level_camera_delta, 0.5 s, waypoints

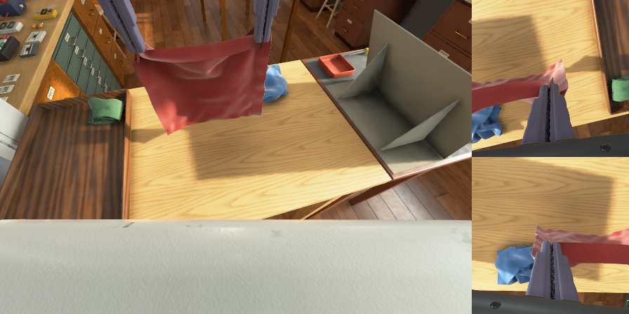R 49 173 369, -1 100 8, -99 0 -13, 2. L -180 175 336, -1 100 8, -99 0 -14, 2. Base. Head 0 60. Camera 506, 0 87 50, 100 0 0

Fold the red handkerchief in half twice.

R515491417494500500498 L513492414495500499498 B500500500
